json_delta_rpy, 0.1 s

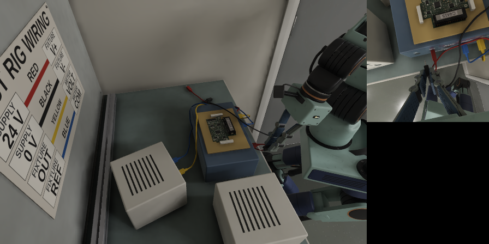R 236 190 924, 27 13 -95, 48 -88 1, 11. Base. Camera 344 666 1447, 24 -66 -71, -95 -30 -4

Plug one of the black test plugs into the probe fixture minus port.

{"arm": {"position": {"x": 0.3, "y": 5.3, "z": -4.5}, "rotation": {"roll": 0.1, "pitch": 0.0, "yaw": -0.5}, "grip": 0.00}}
